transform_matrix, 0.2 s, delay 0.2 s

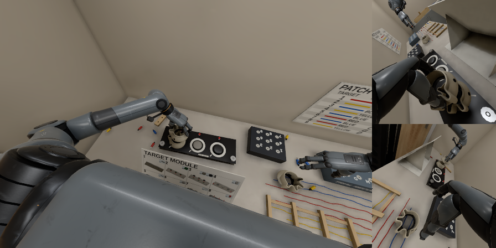R 392 -469 218, 0 0 -100, 8 100 0, 96, tips 17 -13 122, 29 102 125, 6 107 125, -13 40 67. L 431 155 164, 0 0 -100, 4 100 0, 79, tips 17 1 124, 28 -97 126, 6 -92 125, -14 -43 56. Base. Head 17 57. Camera 117 21 756, 52 16 -84, 29 -96 0
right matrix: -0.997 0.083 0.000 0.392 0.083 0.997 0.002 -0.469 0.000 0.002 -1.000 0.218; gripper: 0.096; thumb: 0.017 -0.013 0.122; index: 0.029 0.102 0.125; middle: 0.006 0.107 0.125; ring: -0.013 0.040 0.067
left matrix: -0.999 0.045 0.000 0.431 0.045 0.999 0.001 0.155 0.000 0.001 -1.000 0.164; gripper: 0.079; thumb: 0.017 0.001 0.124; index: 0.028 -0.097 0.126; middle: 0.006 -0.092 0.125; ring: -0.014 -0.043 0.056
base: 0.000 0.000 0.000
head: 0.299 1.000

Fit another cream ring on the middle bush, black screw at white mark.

right matrix: -0.997 0.083 0.000 0.393 0.083 0.997 0.003 -0.469 0.001 0.003 -1.000 0.218; index: 0.030 0.106 0.123; ring: -0.013 0.040 0.066
left matrix: -0.962 0.273 0.014 0.429 0.273 0.962 0.014 0.075 -0.009 0.018 -1.000 0.156; gripper: 0.064; thumb: 0.018 -0.013 0.126; index: 0.028 -0.092 0.127; middle: 0.006 -0.081 0.124; ring: -0.013 -0.043 0.056
